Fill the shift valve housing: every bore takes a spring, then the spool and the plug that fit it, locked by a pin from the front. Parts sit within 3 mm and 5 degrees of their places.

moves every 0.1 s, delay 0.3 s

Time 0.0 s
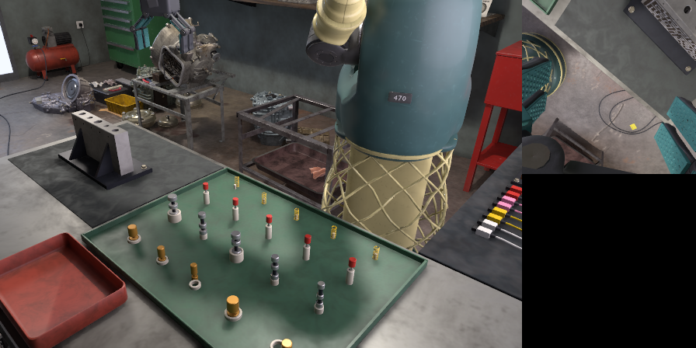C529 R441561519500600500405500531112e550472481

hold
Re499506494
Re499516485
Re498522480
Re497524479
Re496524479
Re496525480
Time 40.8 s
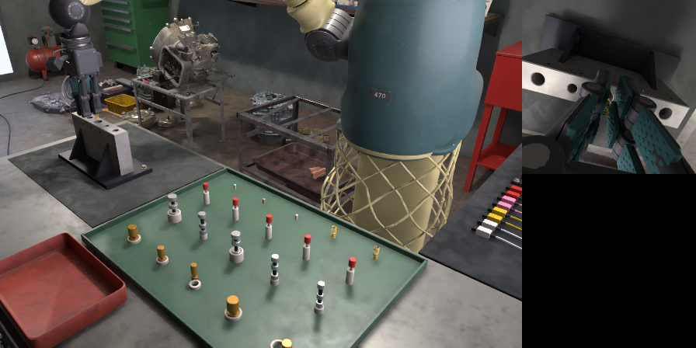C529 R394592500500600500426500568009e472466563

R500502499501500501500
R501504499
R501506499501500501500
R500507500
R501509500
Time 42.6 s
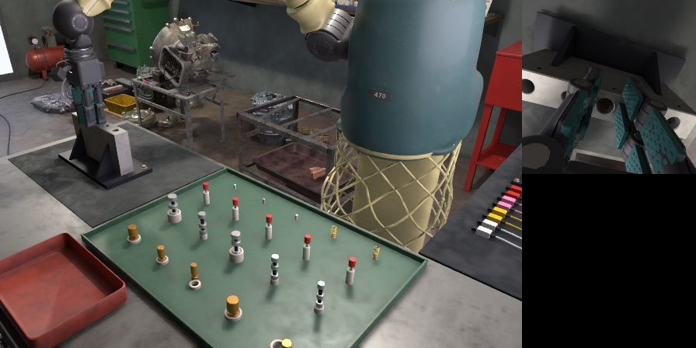C529 R394598500498600501426498567031e471468560

R509486496
R517487491
R526492484
R535498479e517490490
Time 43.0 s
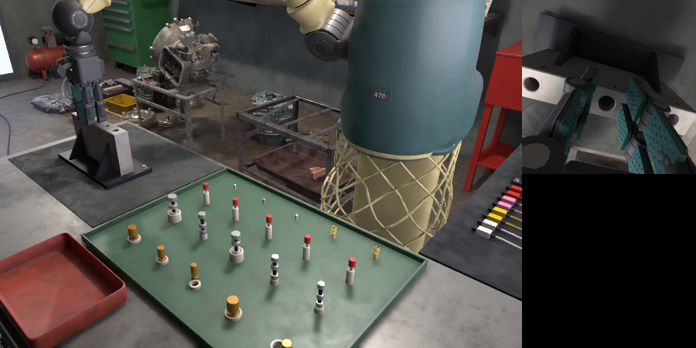C529 R395595500499600501426498568030e472467560

R542500476
R546499474
R549498473
R549499473
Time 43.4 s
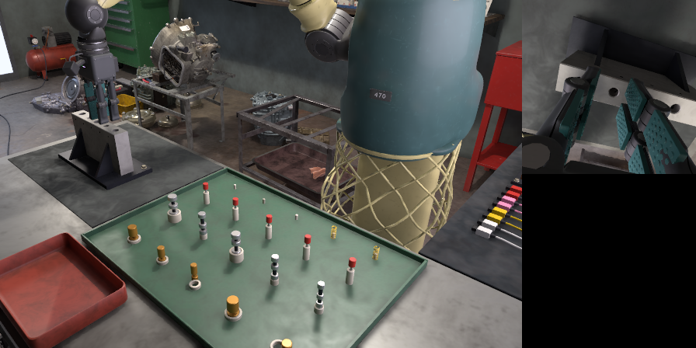C529 R408593492498600502426498567030e478463557

R547500473
R545501472
R545502473499501499500
R547504473
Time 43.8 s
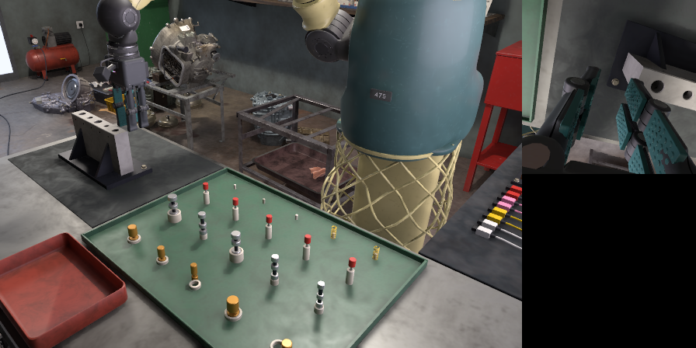C529 R428593481498600502426497568030e490458549

R548507474
R550509473500499499500
R549511474
R546511474e518502480
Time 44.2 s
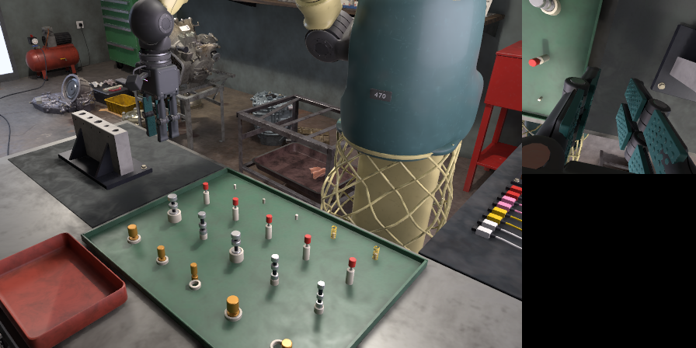C529 R448594469498600501427498568030e501455541

R544510475
R544509476499500499500
R546509475
R547510473
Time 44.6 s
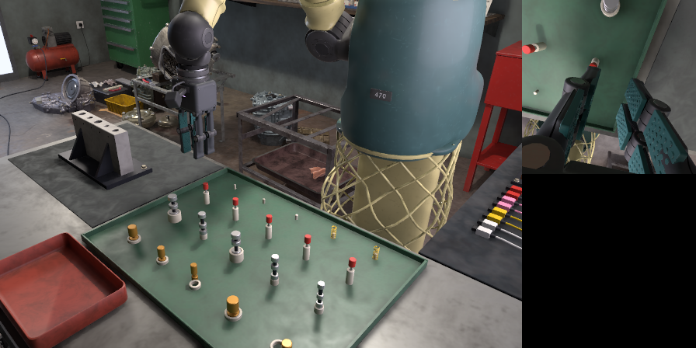C529 R469599457499600501426498568030e511455530

R547510472
R548510471
R549510472
R548509473
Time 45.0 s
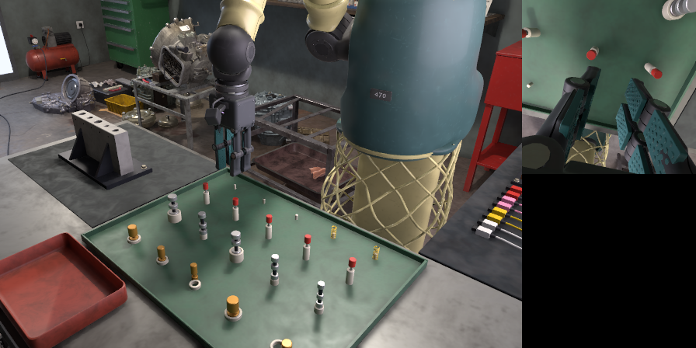C529 R489603446499600501426499568030e522457521

R546508473499500499500
R546507473
R543507476e510509488
R539506479e496508491
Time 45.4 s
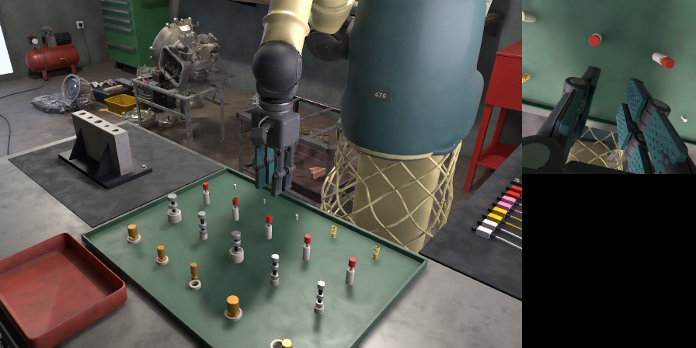C529 R510607434499600501426499568030e535460511

R531509483e494509490
R526516486e492512487
R519520490e490513487
R510517494
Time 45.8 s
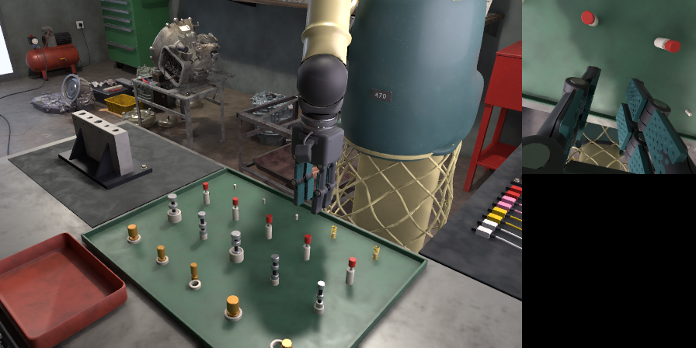C529 R528610424499600501426499568030e541464505

R504510497
hold
hold
hold
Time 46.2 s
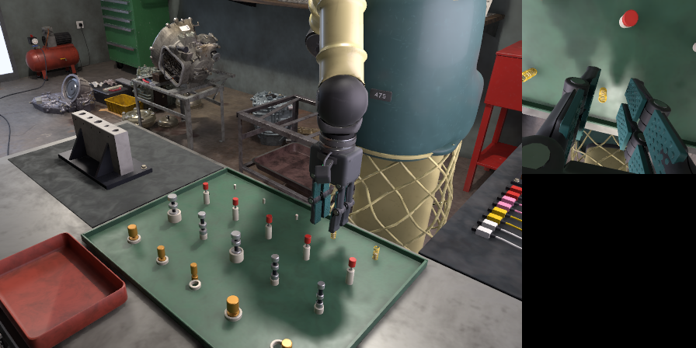C529 R535618420500600501426499568030e539469499

hold
hold
R501506500
R501512499
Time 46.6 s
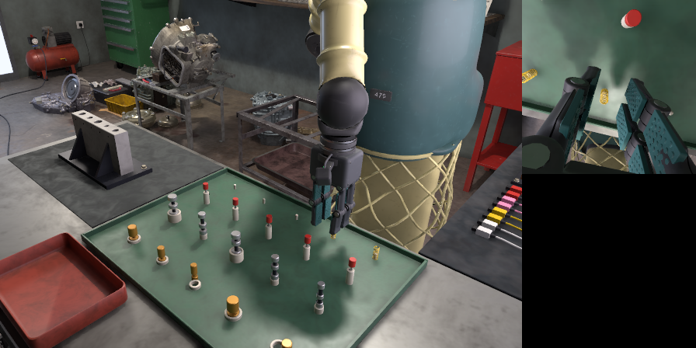C529 R535618420500600500426500568030e539470499

R500513499
R500509499
R500506501
R500503501
hold
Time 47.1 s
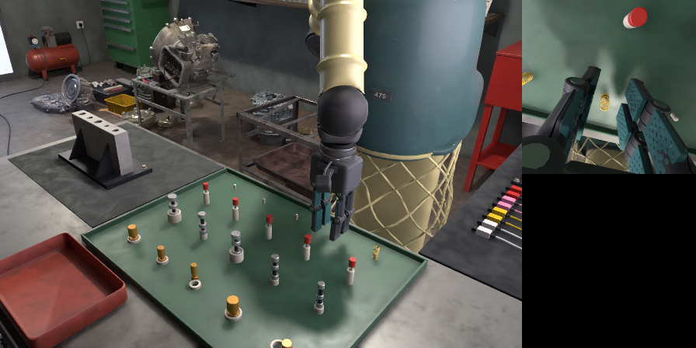C529 R535622419500600500426500568030e539472496

R501500500500500500477
R501500500
hold
hold
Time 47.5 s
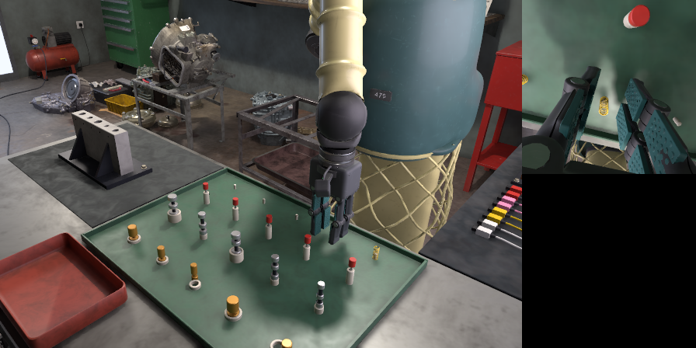C529 R535624419500600500426500568030e539473496

hold
R500496500
R500490500
R500483500
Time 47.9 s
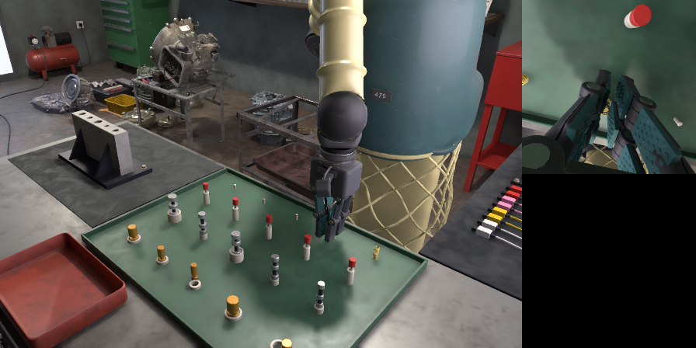C529 R536624419500600500426500568009e539473496

R501479500
R500478500
R500481501
R500487501
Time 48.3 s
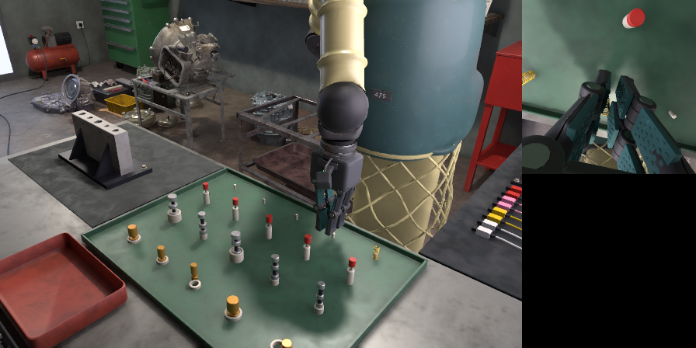C529 R535619419500600500426500568009e539471498

R501492500
R501496500
hold
hold
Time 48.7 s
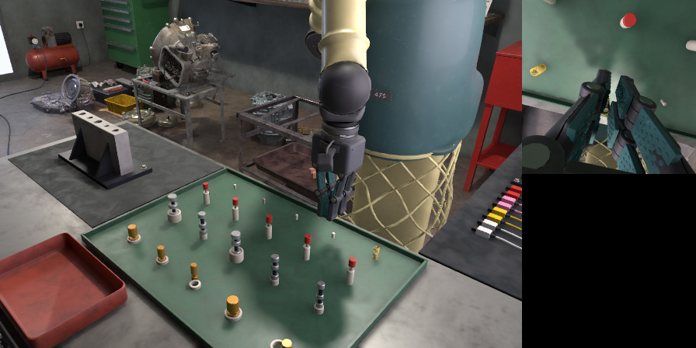C529 R536612420500600500426500568009e540467502

hold
R496499502
R490499505
R481499509
R473498514
R464496519
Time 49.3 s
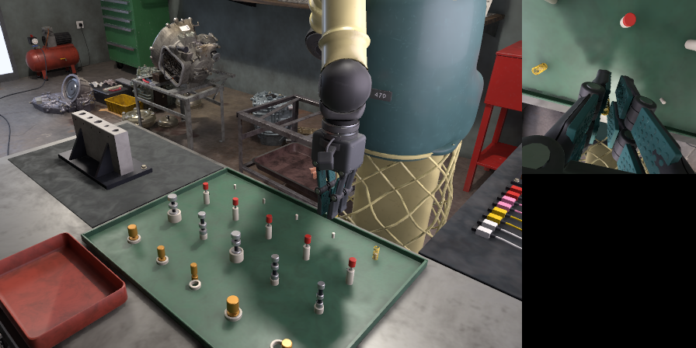C529 R535611420500600500426500568009e540466503

R457494523
R454491525e468491523
R455489526
R455487525
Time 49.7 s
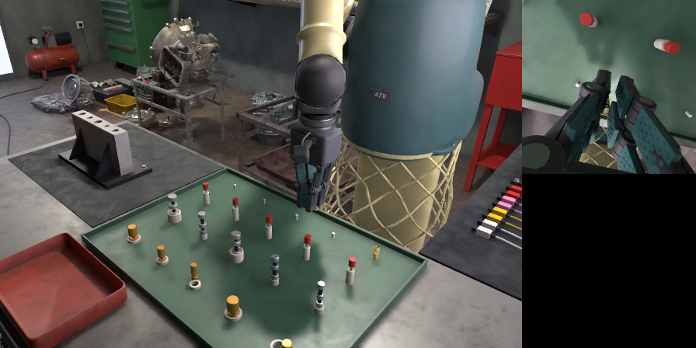C529 R524610426500600500426500568009e532464507

R457487524
R457488524
R456490525
R456490526
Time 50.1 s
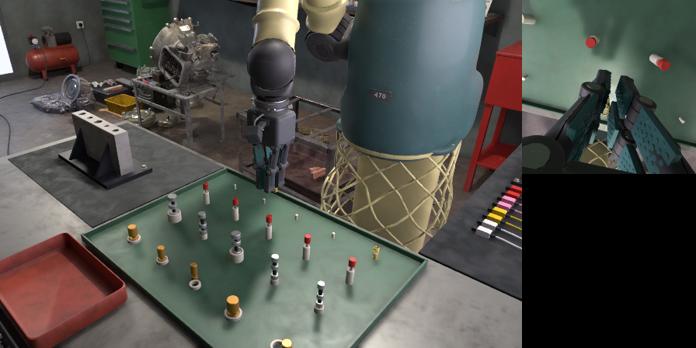C529 R504606437500600500426500568009e519460518

R456488525
R456486526
R455486528e476497530
R454488528
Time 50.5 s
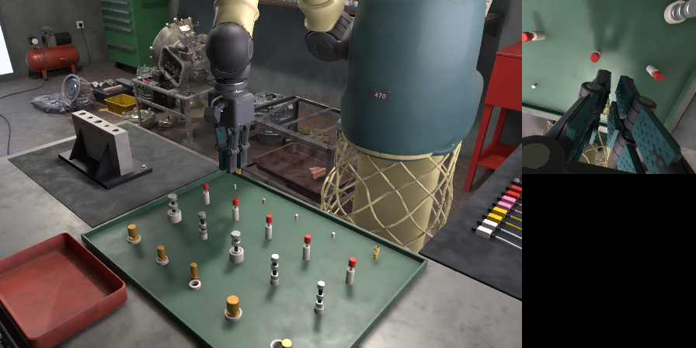C529 R484601448500600500426500568009e508457529

R453489527
R453489525
R453489524
R452490526
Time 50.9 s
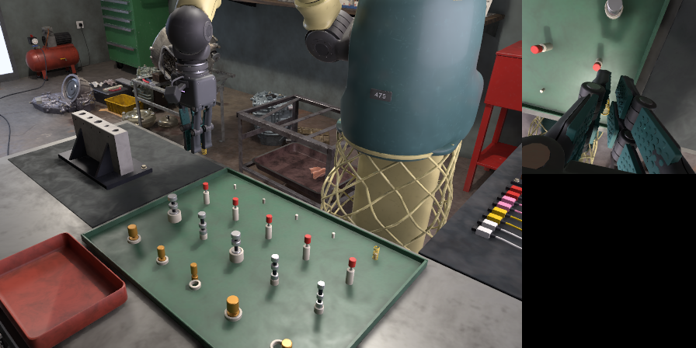C529 R465595460500600500426500568009e498456542

R453492527e478505525
R455495526
R454498525
R453500523
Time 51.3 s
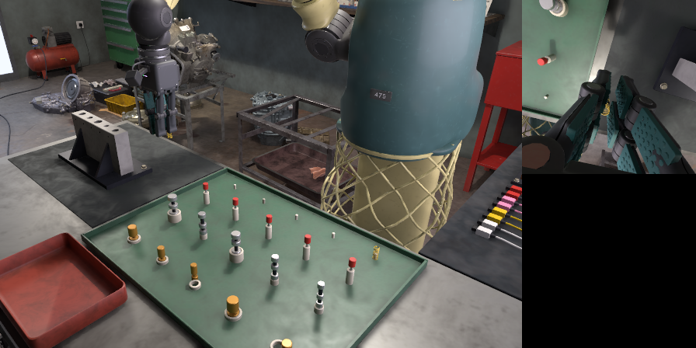C529 R444591471500600500426500568009e488457553

R454501522
R457500520
R462499517e482512513
R470501515
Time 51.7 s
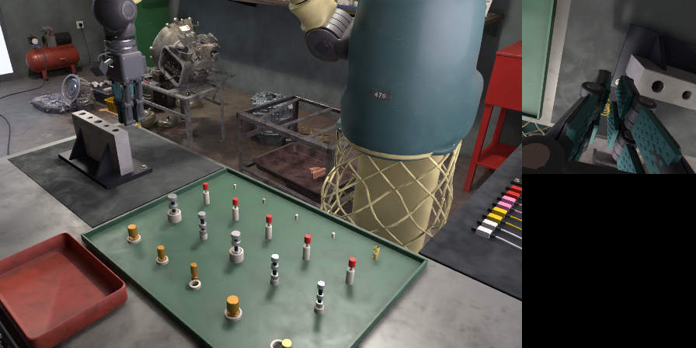C529 R423589482501600500426500568009e478461562

R477502512
R485503507
R491504504
hold
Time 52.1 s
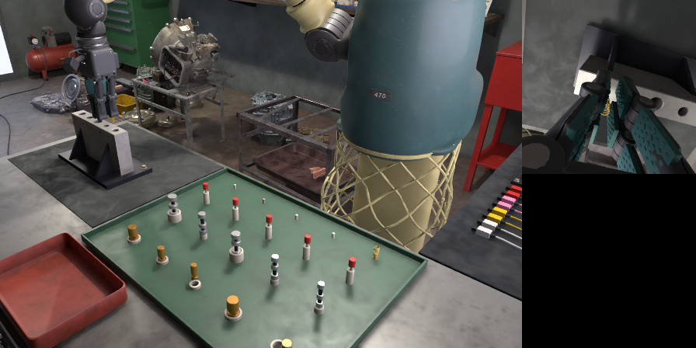C529 R406590490501600500426500568009e470466568

hold
R501499500
hold
hold
